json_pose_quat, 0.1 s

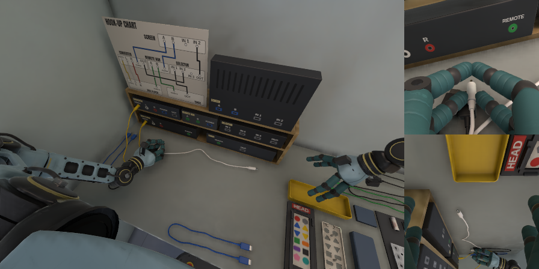R 515 -192 922, -4 50 -87, -100 -8 0, 112, tips 19 -66 131, 19 66 131, -19 66 131, -19 -66 131. L 450 401 840, 95 -1 -31, -7 -98 -19, 0, tips 19 6 130, 19 -5 130, -19 -11 131, -19 11 131. Base. Head 26 49. Camera 124 35 1430, 59 29 -75, 43 -90 0
{"right": {"position": [0.515, -0.192, 0.922], "rotation": [0.174, -0.710, 0.655, 0.192], "gripper": 0.112, "thumb": [0.019, -0.066, 0.131], "index": [0.019, 0.066, 0.131], "middle": [-0.019, 0.066, 0.131], "ring": [-0.019, -0.066, 0.131]}, "left": {"position": [0.450, 0.401, 0.840], "rotation": [0.054, -0.805, 0.085, -0.585], "gripper": 0.000, "thumb": [0.019, 0.006, 0.130], "index": [0.019, -0.005, 0.130], "middle": [-0.019, -0.011, 0.131], "ring": [-0.019, 0.011, 0.131]}, "base": [0.000, 0.000, 0.000], "head": [0.449, 0.850]}

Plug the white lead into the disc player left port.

{"right": {"position": [0.515, -0.193, 0.922]}, "left": {"position": [0.450, 0.403, 0.856], "thumb": [0.019, -0.002, 0.126], "index": [0.019, 0.007, 0.123], "middle": [-0.019, 0.006, 0.123], "ring": [-0.019, -0.007, 0.123]}, "head": [0.448, 0.850]}
